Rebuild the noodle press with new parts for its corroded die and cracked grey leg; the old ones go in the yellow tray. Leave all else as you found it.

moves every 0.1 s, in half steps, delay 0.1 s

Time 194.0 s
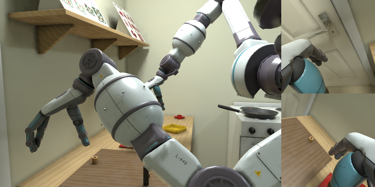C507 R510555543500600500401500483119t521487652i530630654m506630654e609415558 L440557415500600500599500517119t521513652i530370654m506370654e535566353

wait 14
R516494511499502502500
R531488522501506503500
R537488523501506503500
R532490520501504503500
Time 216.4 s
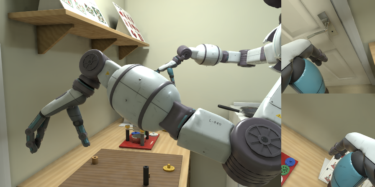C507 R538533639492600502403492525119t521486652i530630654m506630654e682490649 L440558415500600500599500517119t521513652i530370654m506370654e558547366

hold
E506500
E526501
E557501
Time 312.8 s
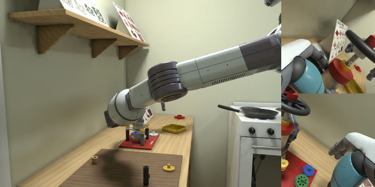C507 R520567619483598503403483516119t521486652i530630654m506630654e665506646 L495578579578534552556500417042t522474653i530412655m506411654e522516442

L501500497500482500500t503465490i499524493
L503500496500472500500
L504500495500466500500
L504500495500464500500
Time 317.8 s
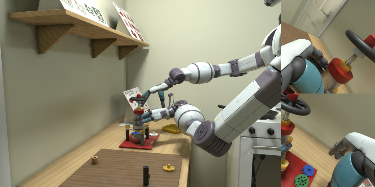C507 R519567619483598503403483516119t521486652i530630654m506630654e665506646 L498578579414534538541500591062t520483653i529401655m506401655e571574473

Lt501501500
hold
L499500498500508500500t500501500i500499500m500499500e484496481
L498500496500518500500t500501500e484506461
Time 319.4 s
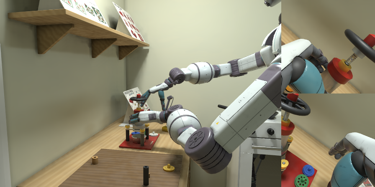C507 R519567619483598503403483516119t521486652i530630654m506630654e665506646 L497578578467535588594501535068t521486653i530398655m506398655e552568427

L492500497500538500500e465458444
L492500497500538500500e463454449
L490498498500538500500e463450454
L490500498499540498500e462446461
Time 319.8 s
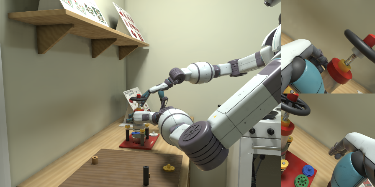C507 R519567619483598503403483516119t521486652i530630654m506630654e665506646 L497578578489534593599501512068t521486653i530398655m506398655e546562419

L490498498499540498500e459440469
L492500497500538500500e457434477
L490500498500538500500
L488500499500538500500
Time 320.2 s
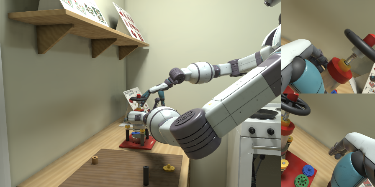C507 R519567619483598503403483516119t521486652i530630654m506630654e665506646 L497578578518534592598501481068t521486653i530398655m506398655e537547413

L489498501500538500500
L491500500499538498500
L489498501497538499500
L487498502498538501500
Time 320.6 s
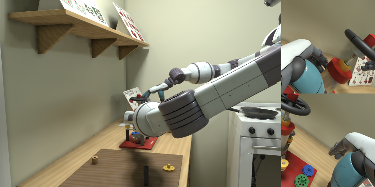C507 R519567619483598503403483516119t521486652i530630654m506630654e665506646 L496578578539534586591500458068t521486653i530398655m506398655e530536414

L488498504498538501500
L491500505498538501500
L491500505498538501500
L493500504497538499500
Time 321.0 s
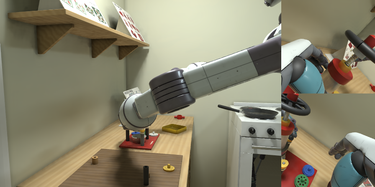C507 R519567619483598503403483516119t521486652i530630654m506630654e665506646 L496578578563534569574501432068t521486653i530398655m506398655e522520427

L494498505497534499500
L494498505500528500500
L497500504500520500500
L498500501498512501500
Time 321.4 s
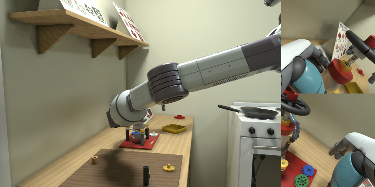C507 R519567619483598503403483516119t521486652i530630654m506630654e665506646 L495578579576534556559500419068t521486653i530398655m506398655e521516437

L498498501498506501500
L497500499500502500500
hold
L501500502
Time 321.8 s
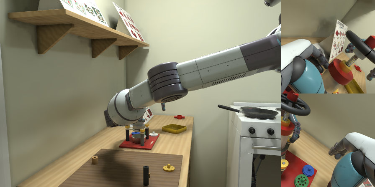C507 R519567619483598503403483516119t521486652i530630654m506630654e665506646 L495578578578534552556500417068t521486653i530398655m506398655e522516441

hold
hold
Lt500497500i500503500m500504500
Lt500496500i500502500m500502500
L499502498t501485498i500509499m500505499
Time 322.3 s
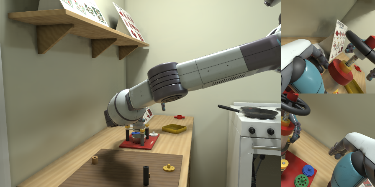C507 R519567619483598503403483516119t521486652i530630654m506630654e665506646 L495578579578534552556500417065t521485653i529399655m506399655e522516441

Lt500498500i500502500m500502500
Lt500499500i500504500m500505500
Li500504500m500505500
Lt500501500m500505500
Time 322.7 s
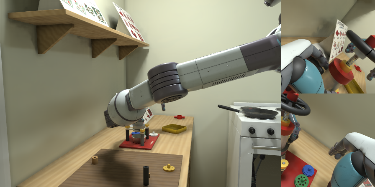C507 R519567619483598503403483516119t521486652i530630654m506630654e665506646 L495578578578534552556500417055t521480653i529404655m506404654e522516441

Li500505500m500505500
Li500504500m500505500
Li500504500m500505500
Li501500500m500501500
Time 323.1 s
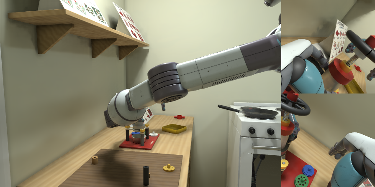C507 R519567619483598503403483516119t521486652i530630654m506630654e665506646 L495578579578534553556500417049t521480653i529410655m506410655e522516441

Lt501486499i500507499m500503499
L502500499t502473495i500516496m500507497
Lt503466491i500522494m500511496
hold
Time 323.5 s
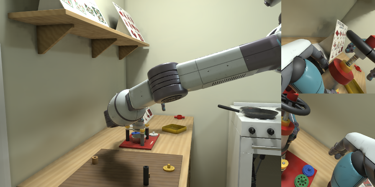C507 R519567619483598503403483516119t521486652i530630654m506630654e665506646 L495578579578534552556500417042t522474653i530412654m506411654e522516441

Lt503467491i499524494m500513497
L502498499500492500500
L501498497500482500500
L504498495500474500500
L506498495500466500500
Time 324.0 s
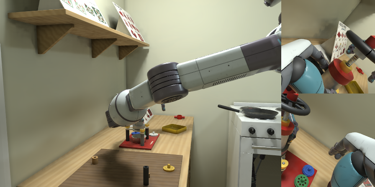C507 R519567619483598503403483515119t521486652i530630654m506630654e665506646 L495578578575534557561500421042t521475653i529413655m506412654e521516437

L507498496500462500500
L507498496500462500500
L509498495500464500500
L510498497502464499500
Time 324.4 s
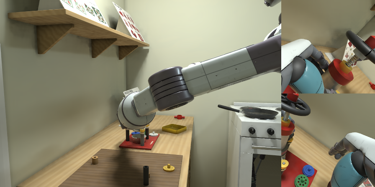C507 R519567619483598503403483515119t521486652i530630654m506630654e665506646 L495578578555535576581500441042t521475653i529413655m505412655e524523420

L510498497503462501500
L510498497501462502500
L511496499500462500500e547588478
L509496500502462499500e551588490
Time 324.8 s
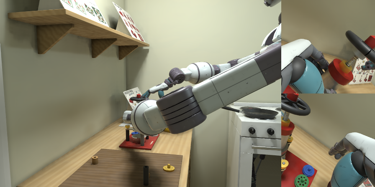C507 R519567619483598503403483515119t521486652i530630654m506630654e665506646 L496578578535535587593500462042t521475653i529413655m505412655e530535413

L510498502503462501500e554590500
L510498502503462501500e555586510
L510496502503462501500
L510496502502462499500
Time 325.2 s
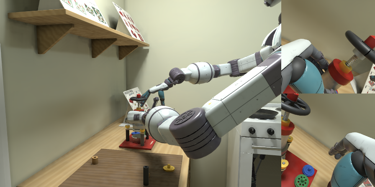C507 R519567619483598503403483516119t521486652i530630654m506630654e665506646 L496577577507535593600500492042t521475653i529413655m505412655e542556414

L509494504503462501500
L509494504503462501500e542554543
L509494504501462502500
L508494507501462502500
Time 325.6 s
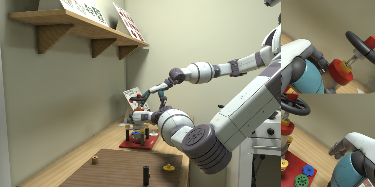C507 R519567619483598503403483516119t521486652i530630654m506630654e665506646 L497577577482535592598500519042t520475653i529413655m505412655e551567422

L508494507501462502500
L508494507501462502500e536536567
L508494507501462502500e534528570
L506494508501462502500e535524577
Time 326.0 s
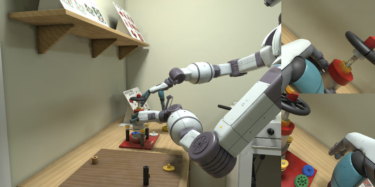C507 R519567619483598503403483516119t521486652i530630654m506630654e665506646 L497577577458535584589500545042t520475653i529413655m505412655e559575434

L506494508501462502500e535520581
L506494508501460502500e534516584
L505494509501460502500e533510586
L505492511501462502500e531504587
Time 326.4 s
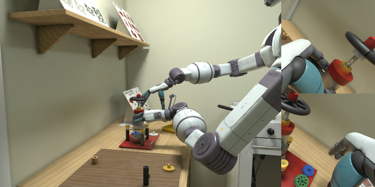C507 R519567619483598503403483516119t521486652i530630654m506630654e665506646 L498577578437535569574500567042t519475653i529413655m505412655e566579450

L504492512501462502500t506466491e529498588
L504492512501462502500e529492588
L504492512498466501500e522486579
L503492510498472501500e504478565
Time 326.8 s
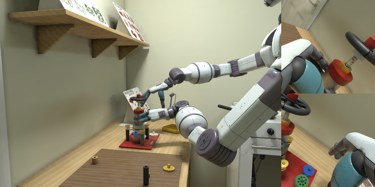C507 R519567619483598503403483516119t521486652i530630654m506630654e665506646 L498577578421534550553500585042t519475653i529413655m505412655e572578466

L502492508501478502500e491474549
L499492507501486502500e489478535
Lt508466491e492486520
L498492505500498500500
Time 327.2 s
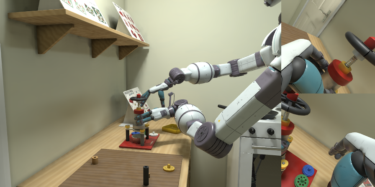C507 R519567619483598503403483516119t521486652i530630654m506630654e665506646 L499577578415534539541500591042t519475653i529413655m505412655e571574473

hold
hold
hold
L498498505e490492503
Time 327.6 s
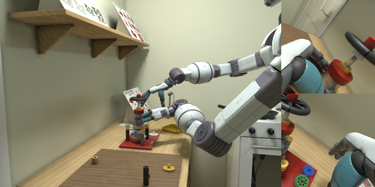C507 R519567619483598503403483516119t521486652i530630654m506630654e665506646 L499577578414535538541500591042t519475653i529413655m505412655e571574473

L498504505t506474494i501517495m501510497e487490502
L497504504t502491499i500506499m500503499e492492502
Lt499500500i499500500m499500500e496496502
Lt499500500i499499500m499499500
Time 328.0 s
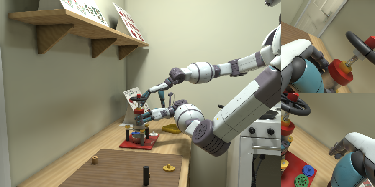C507 R520567619483598503403483516119t521486652i530630654m506630654e665506646 L499577578414534538541500591043t520475653i530413655m506412655e569573473

Lt499500500m500499500
Lt500501500i500499500
Lt500503500i500498500m500497500
Lt501506500i500493500m500494500
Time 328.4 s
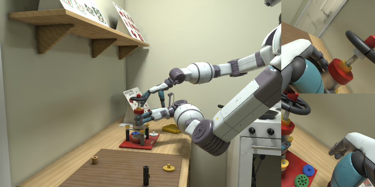C507 R519567619483598503403483516119t521486652i530630654m506630654e665506646 L498578578414534538541500591047t519477653i529410655m505409655e569573473

Lt501507500i501490500m501490500
Lt501507500i501491500m501491500
Lt501503500
Lm500499500
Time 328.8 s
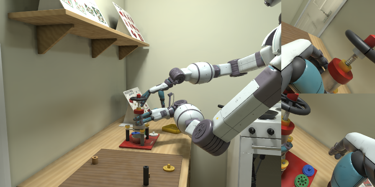C507 R519567619483598503403483516119t521486652i530630654m506630654e665506646 L498578579414534539541500591064t520484653i529401655m506400655e569573473

hold
L499500498500508500500t501501500i500499500m500499500
L498500496500518500500e501518463
L496500493500526500500t500501500e505528444
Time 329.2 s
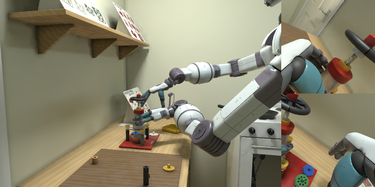C507 R519567620483598503403483516119t521486652i530630654m506630654e665506646 L498578579417535543546500589067t521486653i530398655m506398655e569574469

L496500493501534502500e496524430
L495498494501538502500e479512419
L495498494501538502500e472502418
L492498493500538500500e467496418
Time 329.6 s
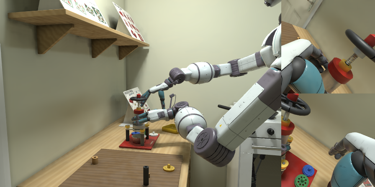C507 R519567619483598503403483515119t521486652i530630654m506630654e665506646 L498578578430534563567500574068t521486653i530398655m506397655e566578454

L492498493500538500500e467490418
L493498495500538500500e465484419
L495498496500540500500e464480422
L495500494500540500500e465476423
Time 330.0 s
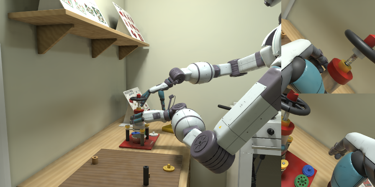C507 R519567619483598503403482516119t521486652i530630654m506630654e665506646 L497578578450535579585500553068t521486653i530398655m506397655e559575438

L493500495502538499500e464472426
L491498496502538499500e463464431
L492500497500540500500e463462436
L492498497500540500500e461458441
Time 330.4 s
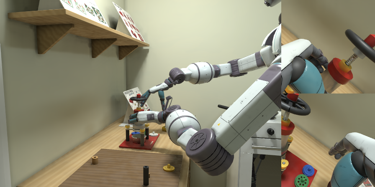C507 R519567619483598503403483516119t521486652i530630654m506630654e665506646 L497578578470534589595500532068t521486653i530398655m506397655e554570428

L492498497500538500500e460452448
L489498497500538500500e458448454
L490498498500540500500e458442461
L490502498499540498500e457440468
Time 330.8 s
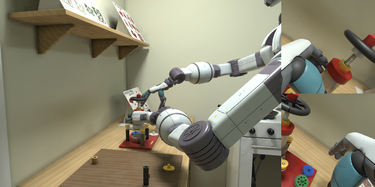C507 R520567619483598503403483516119t521486652i530630654m506630654e665506646 L497578578498535594600501501068t521486653i530398655m506397655e544558416

L490498498500538500500e454432476
L490500498500538500500
L489500501499538498500
L489498501499538498500
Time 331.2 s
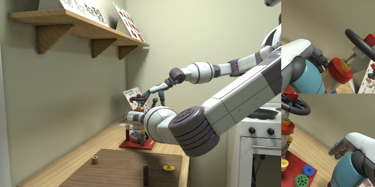C507 R519567619483598503403483516119t521486652i530630654m506630654e665506646 L496578578524534591597500474068t521486653i530398655m506397655e535545413

L489498501500538500500
L489498501500538500500
L490498503497538499500
L490498503497538499500
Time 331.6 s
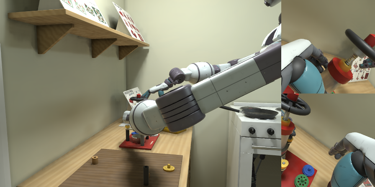C507 R519567619483598503403483516119t521486652i530630654m506630654e665506646 L496578578548534581586500449068t521486653i530398655m506397655e526528418

L488498504498538501500
L490500503498538501500
L491498505498538501500
L494498505498534501500
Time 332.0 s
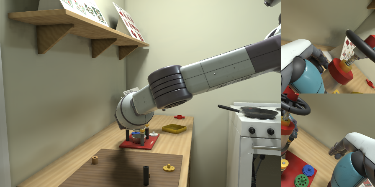C507 R519567619483598503403483516119t521486652i530630654m506630654e665506646 L495578578568534565569501428068t521486653i530398655m506397655e521517431

L496500505498528501500
L496498505500520500500
L496498502499514498500
hold
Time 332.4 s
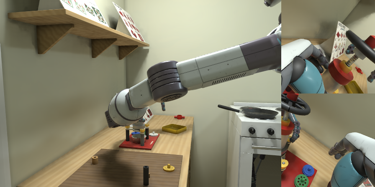C507 R519567619483598503403483516119t521486652i530630654m506630654e665506646 L495578579578534553556500417068t521486653i530398655m506397655e521515441

hold
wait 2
L503502501t500496500i500503500m500504500
L505504502501500502500i500502500m500502500
L504504503t501485499i500509499m500505499
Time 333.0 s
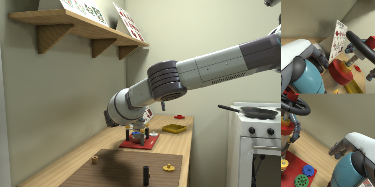C507 R519567619483598503403483516119t521486652i530630654m506630654e665506646 L495578579578534553556500417065t521485653i530399655m506399655e521515441

Lt500499500i500502500m500503500
Lt500498500i500503500m500505500
Lt499503500i500504500m500505500
Lt500501500m500506500
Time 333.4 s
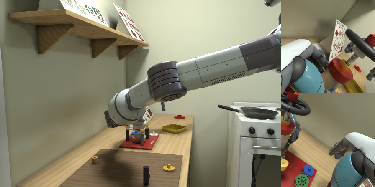C507 R519567619483598503403483516119t521486652i530630654m506630654e665506646 L495578579578534553556501417055t522479653i529404655m506404655e521515442

Li500505500m500505500
Li500505500m500505500
Li500505500m500505500
Li500501500m500502500
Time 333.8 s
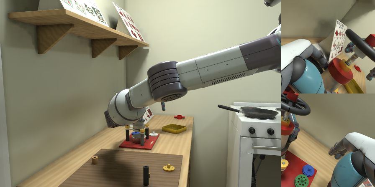C507 R519567619483598503403483516119t521486652i530630654m506630654e665506646 L495578579578534553556501417049t521480653i529411655m506411655e521515442

L502500499t501486498i500508498m500504498
Lt502473495i500516496m500508497
Lt503466491i500522494m500511496
hold
Lt503467491i500524493m500514496
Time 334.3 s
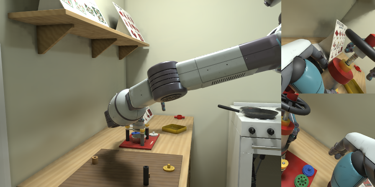C507 R519567619483598503403483516119t521486652i530630654m506630654e665506646 L496578579578534553556501417042t522475653i530412654m506412654e521515442

L501500497500492500500
L502498495500482500500
L504498494500472500500
L505498493500466500500
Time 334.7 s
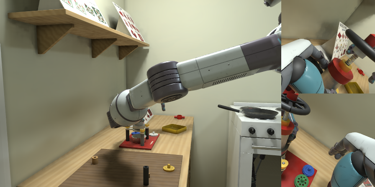C507 R519567619483598503403483516119t521486652i530630654m506630654e665506646 L496578579571534561565500424042t522475653i530413654m505412654e521516434

L507498492500464500500
L508498494500462500500
L508496494500462500500
L511496495500462500500
